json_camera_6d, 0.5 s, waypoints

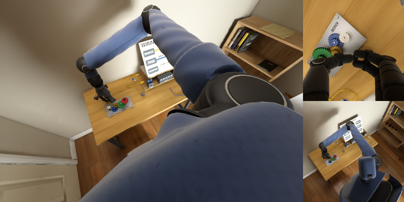R -357 -3 870, 0 52 85, -91 -36 22, 0, tips 0 -12 158, 15 10 160, -15 8 160. Base. Camera 797, 0 -53 -85
{"arm": {"position": [-0.357, -0.003, 0.870], "rotation": [-0.418, 0.777, -0.471, -0.909, -0.357, 0.217], "gripper": 0.000, "thumb": [0.000, -0.012, 0.158], "index": [0.015, 0.010, 0.160], "middle": [-0.015, 0.008, 0.160]}, "base": [0.000, 0.000, 0.000]}

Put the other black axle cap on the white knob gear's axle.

{"arm": {"position": [-0.349, 0.040, 0.833], "rotation": [-0.417, 0.775, -0.474, -0.909, -0.352, 0.224], "gripper": 0.000, "thumb": [0.000, -0.011, 0.157], "index": [0.015, 0.008, 0.159], "middle": [-0.015, 0.006, 0.158]}, "base": [0.000, 0.000, 0.000]}
